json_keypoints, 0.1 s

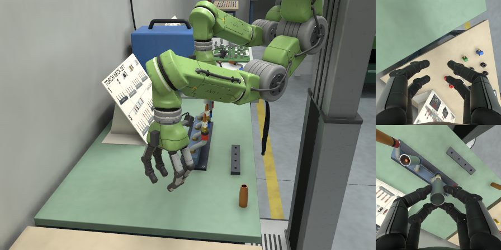R 328 32 245, 1 0 -100, -62 79 -1, 19, tips 19 -18 146, 18 17 146, -18 5 146, -18 -5 146. L 371 486 201, 4 7 -100, -86 50 0, 34, tips 18 25 147, 18 -25 146, -18 -25 146, -18 25 146. Base. Camera 230 1089 652, 13 -88 -45, -99 -13 -3
{"right": {"points": [326.9, 32.2, 364.9, 340.2, 17.3, 245.1, 316.4, 47.7, 244.9], "thumb": [19.1, -17.9, 145.9], "index": [18.4, 16.7, 145.7], "middle": [-18.4, 5.0, 145.5], "ring": [-18.4, -5.1, 145.6]}, "left": {"points": [365.3, 477.6, 320.3, 347.0, 499.5, 200.6, 394.0, 472.1, 200.8], "thumb": [18.4, 25.2, 146.6], "index": [18.4, -25.2, 146.3], "middle": [-18.4, -25.0, 146.3], "ring": [-18.4, 24.8, 146.4]}, "base": [0.0, 0.0, 0.000]}

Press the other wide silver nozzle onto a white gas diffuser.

{"right": {"points": [325.3, 31.6, 360.1, 334.9, 22.7, 240.2, 320.3, 41.5, 240.0], "thumb": [19.0, -0.9, 138.9], "index": [18.4, -7.8, 134.8], "middle": [-18.4, -18.9, 131.6], "ring": [-18.4, 18.4, 132.1]}, "left": {"points": [365.1, 477.4, 320.5, 346.9, 499.3, 200.8, 393.8, 471.9, 201.0], "thumb": [18.3, 25.5, 146.5], "index": [18.4, -25.1, 146.3], "middle": [-18.4, -24.2, 146.2], "ring": [-18.4, 24.3, 146.3]}, "base": [0.0, -0.1, 0.000]}
